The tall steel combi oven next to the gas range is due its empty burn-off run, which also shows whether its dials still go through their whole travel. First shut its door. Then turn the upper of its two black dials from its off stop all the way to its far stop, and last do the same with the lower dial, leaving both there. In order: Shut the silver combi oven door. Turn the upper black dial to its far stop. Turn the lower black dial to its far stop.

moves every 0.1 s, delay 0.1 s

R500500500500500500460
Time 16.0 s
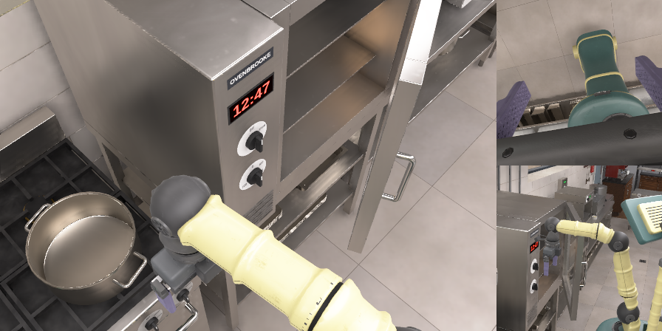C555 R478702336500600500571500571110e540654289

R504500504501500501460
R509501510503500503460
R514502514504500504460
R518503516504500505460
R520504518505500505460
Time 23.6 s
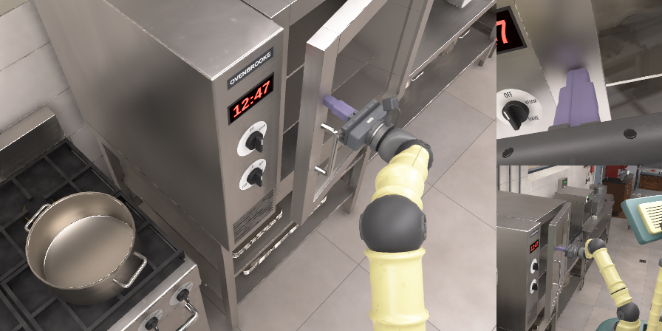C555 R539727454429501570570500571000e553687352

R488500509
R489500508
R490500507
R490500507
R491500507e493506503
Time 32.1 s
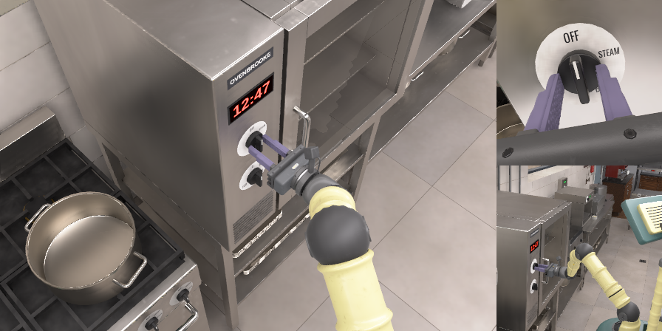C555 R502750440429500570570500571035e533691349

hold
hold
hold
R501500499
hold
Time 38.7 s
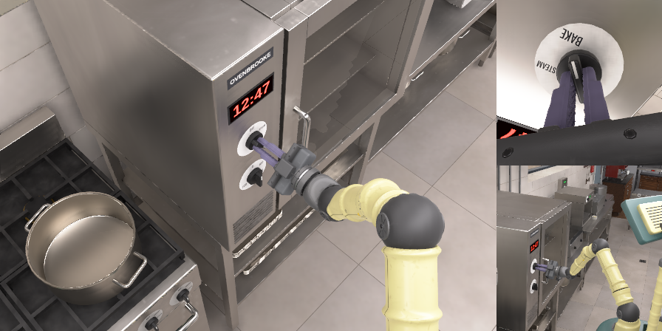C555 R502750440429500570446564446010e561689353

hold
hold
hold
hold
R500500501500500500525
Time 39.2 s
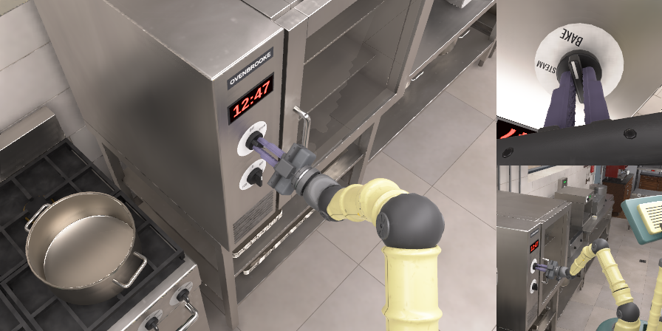C555 R502750440429500570446564446010e561689353

R500500500
hold
hold
R501499501
hold
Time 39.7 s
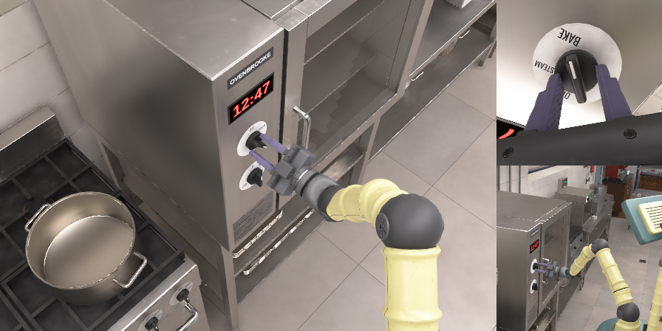C555 R502750440429500570446564445035e561689353

R502499499
R503500497
R505500495
R507499492
R508499490
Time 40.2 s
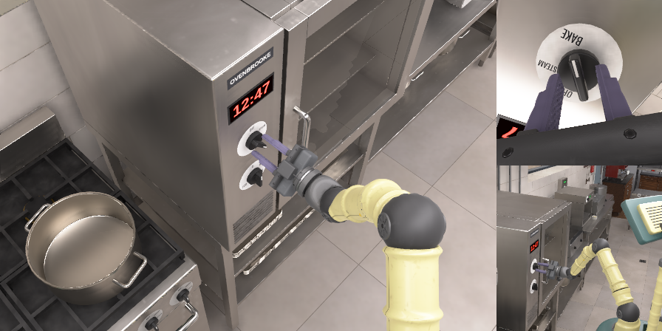C555 R504750439429500570446564446035e562688353

R508500491
R507500493
hold
R501500499
hold
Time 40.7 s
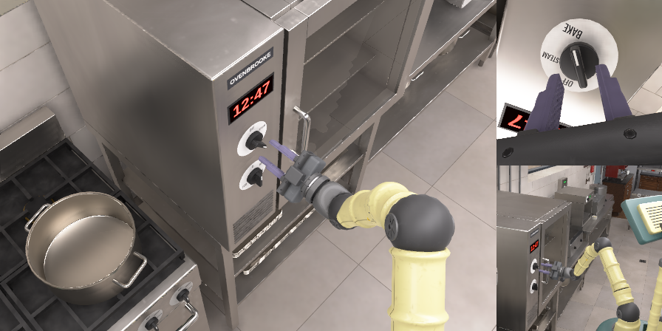C555 R507750436429500570446564446035e564686351

hold
hold
hold
R499500500
R500499499
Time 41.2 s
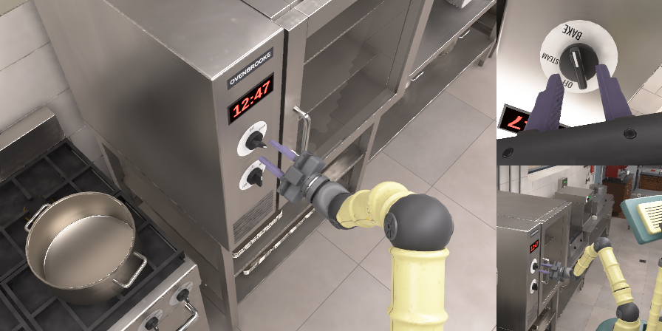C555 R508750436429500571446564446035e564686351

hold
hold
R498500500
hold
R500501499503500497500
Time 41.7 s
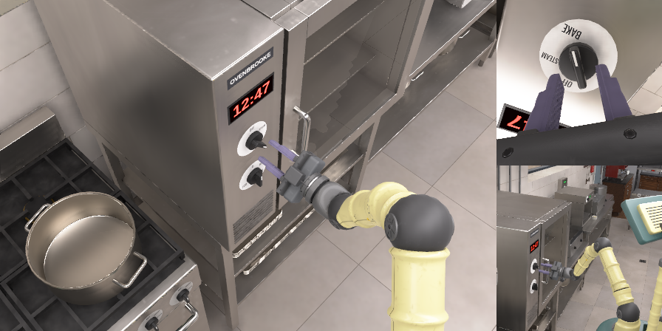C555 R507750436429500570446564446035e564686351

R502502498507500493500
R503504498509500491500
R504505498511500489500
R503505498513500488500
R502507498513500487500
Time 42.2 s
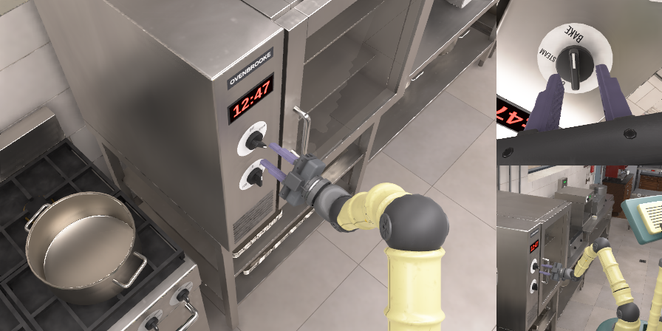C555 R508753435429500570460582459035e561687352

R502508498513500487500
R503509498514500487500
R503510498514500487500
R502511498513500487500
R501511498513500487500
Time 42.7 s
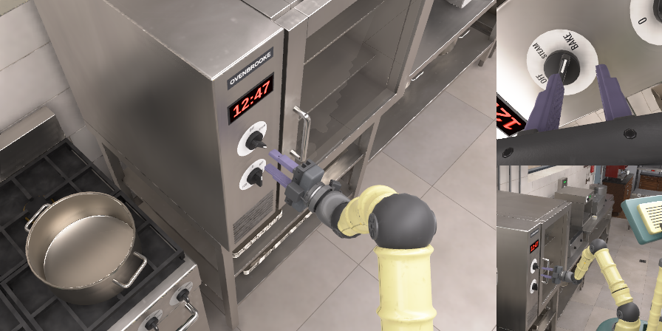C555 R509757434429500570480596480035e558689353

R501513498513501487500
R501514499513501487500
R502514499514500487500
R502515499514500487500
R501515499513500487500
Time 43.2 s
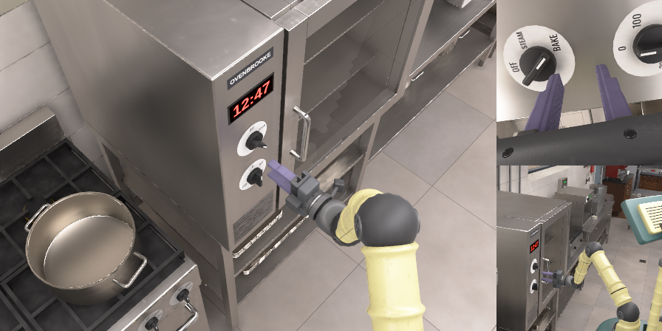C555 R510766433429500571508599509035e553695357

R501515499513500487500
R501514498514500487500
R501515499513500487500
R500515502513500487500
R500514502514500487500
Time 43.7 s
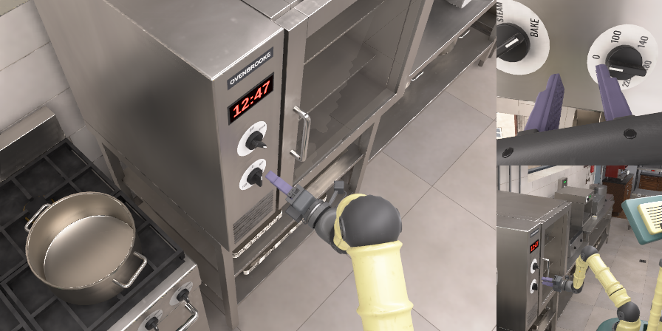C555 R510774432429500570533588533035e547702360

R501513500514500487500
R500513499513500487500
R500513500513501487500
R499511500513501487500
R498510500513500487500
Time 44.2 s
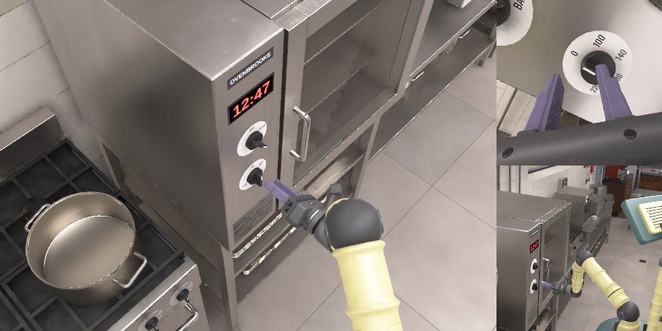C555 R510781433429500571551569552035e543708363

R498508500514500487500
R499508501514500487500
R498507502513500487500
R498505502513500487500
R498505502513500487500
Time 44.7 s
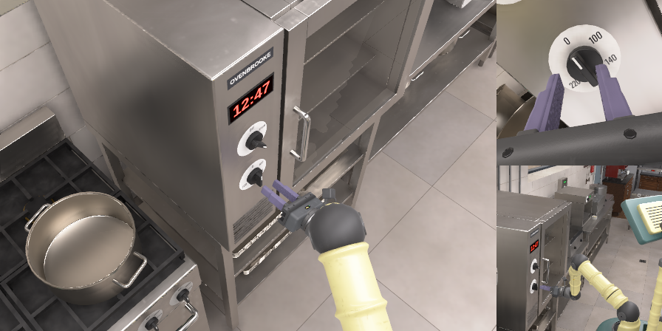C555 R509786433429500570566534567035e536714363

R497504502513500487500
R497503503512501488500
R496502503511500490500
R496502503509500492500
R496501504506500494500
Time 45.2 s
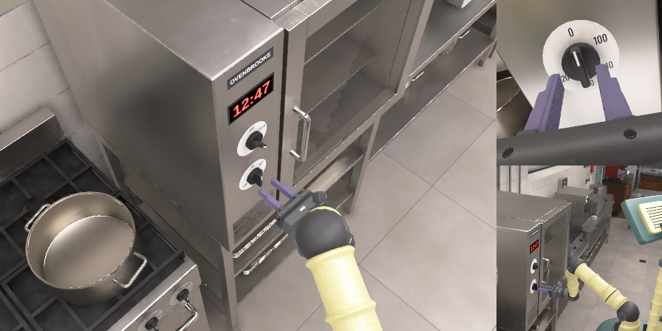C555 R507787435429500570570506571035e531718363

R496501504503500496500
R496501504
R496500504
R496500504
R497499504
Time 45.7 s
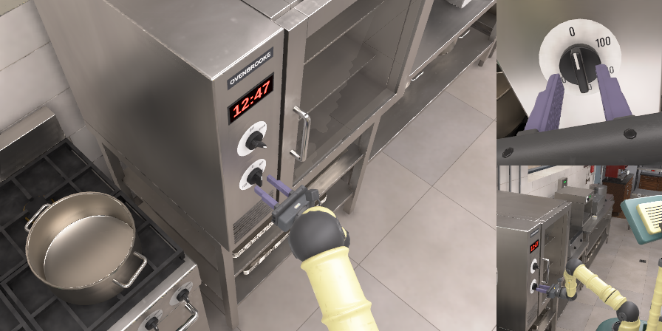C555 R505788438429500570570500571035e529719363

R495499504
R494500504
R495500504
R497500502
hold
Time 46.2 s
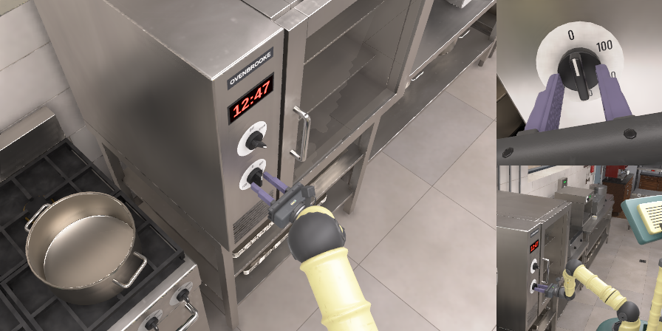C555 R502788440429500570570500571035e528720363

hold
R501499500
R502499500
hold
hold
R501500500
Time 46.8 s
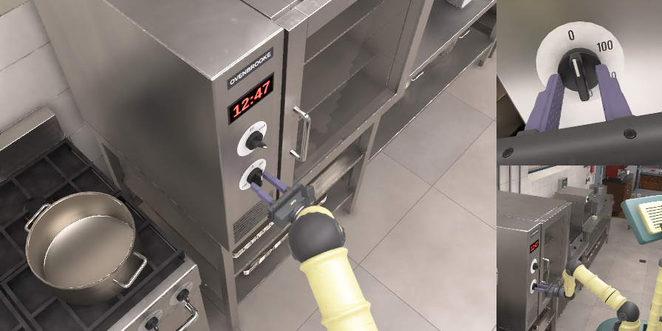C555 R503788440429500570570500571035e528720363

hold
R501499500
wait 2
R499500501500500500492
R498500501
R498500501500500500492
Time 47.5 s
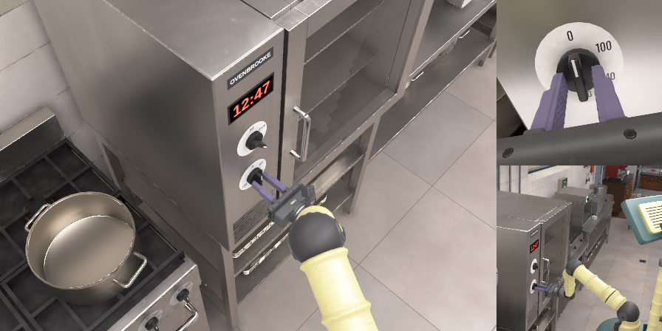C555 R503788440429500570570500571027e528720363

hold
R500499500500500500492
hold
R501499499500500500496
hold
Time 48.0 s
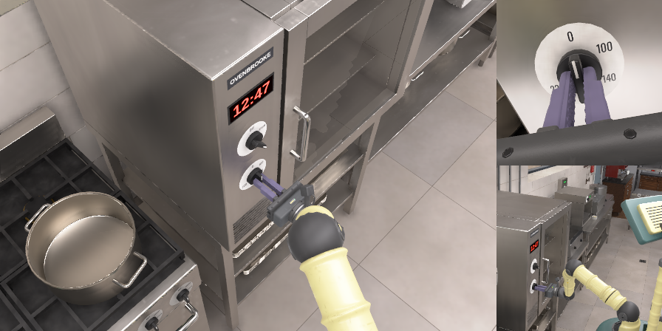C555 R502788440429501570570500571010e528720363

R500500499
hold
R500500499500500500496
hold
R500500499500500501500
R500500499498500503500
R500500499495500506500
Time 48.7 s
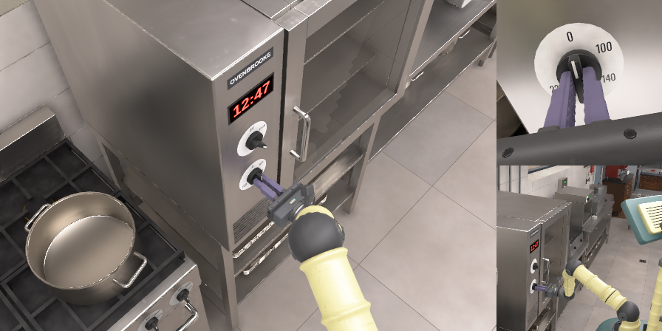C555 R502788440429500570570501571010e528720363

R500500499491500509500
R500500499488500512500
R500500499485500515500
R500500499483500517500
R501500500482500518500
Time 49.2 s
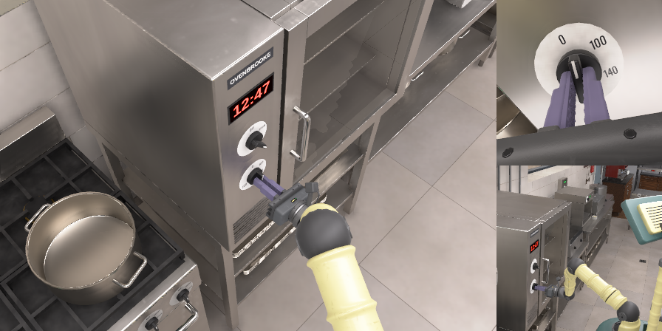C555 R502788440429500570567532567010e534718364

R500500499482500518500
R500500499483500517500
R499500498483500517500
R500500499482500518500
R500500499482500518500
